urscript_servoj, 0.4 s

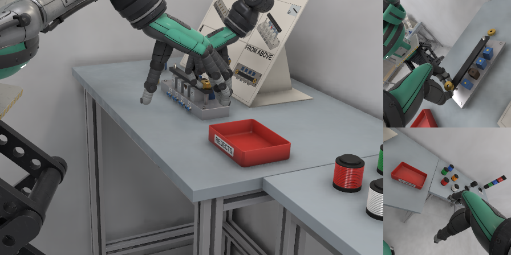R joints 86 73 -66 142 -115 80 -121, 410 -171 187, 0 0 -100, 99 17 0, 96, tips 15 -12 123, 21 106 124, 4 106 125, -13 107 122, -28 104 102. L joints 105 43 -109 79 118 -107 -145, 462 256 81, 0 0 -100, 100 0 0, 19, tips 15 -30 124, 25 -64 125, 6 -63 125, -10 -40 60, -21 -40 55. Torso joints 219. Camera 410 -1021 466, 1 93 -36, 100 -1 2
servoj([1.4967, 1.2787, -1.1512, 2.4803, -2.0033, 1.3992, -2.1142]) # right
rq_move(0) # right
set_thumb([0.015, -0.012, 0.123]) # right
set_index([0.021, 0.106, 0.124]) # right
set_middle([0.004, 0.106, 0.125]) # right
set_ring([-0.013, 0.107, 0.122]) # right
set_little([-0.028, 0.104, 0.102]) # right
servoj([1.8355, 0.7451, -1.9072, 1.3804, 2.0677, -1.8696, -2.5294]) # left
rq_move(206) # left
set_thumb([0.015, -0.030, 0.124]) # left
set_index([0.025, -0.064, 0.125]) # left
set_middle([0.006, -0.063, 0.125]) # left
set_ring([-0.010, -0.040, 0.060]) # left
set_little([-0.021, -0.040, 0.055]) # left
set_torso([0.219])

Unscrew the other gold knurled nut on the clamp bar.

servoj([1.8294, 0.8563, -1.8923, 1.3914, 2.2140, -1.7099, -2.1686]) # left
rq_move(245) # left
set_thumb([0.020, -0.065, 0.108]) # left
set_index([0.022, -0.047, 0.119]) # left
set_middle([0.005, -0.045, 0.116]) # left
set_ring([-0.010, -0.041, 0.057]) # left
set_little([-0.021, -0.041, 0.053]) # left
